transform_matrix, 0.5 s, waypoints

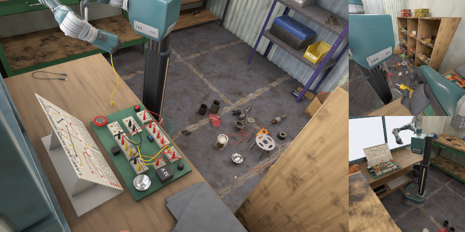R 299 -40 1119, -57 -18 -80, -31 95 0, 1, tips 18 35 106, 19 56 108, 7 45 64, -10 42 57, -22 42 51. Base. Camera 1112 546 1791, -64 -19 -74, -43 89 14
matrix: -0.762 -0.311 -0.567 0.299 -0.252 0.950 -0.183 -0.040 0.596 0.004 -0.803 1.119; gripper: 0.001; thumb: 0.018 0.035 0.106; index: 0.019 0.056 0.108; middle: 0.007 0.045 0.064; ring: -0.010 0.042 0.057; little: -0.022 0.042 0.051
base: 0.000 0.000 0.000

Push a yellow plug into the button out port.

matrix: -0.914 -0.334 -0.230 0.323 -0.325 0.943 -0.078 0.070 0.243 0.004 -0.970 1.082; gripper: 0.000; thumb: 0.019 0.040 0.104; index: 0.019 0.051 0.106; little: -0.021 0.042 0.052
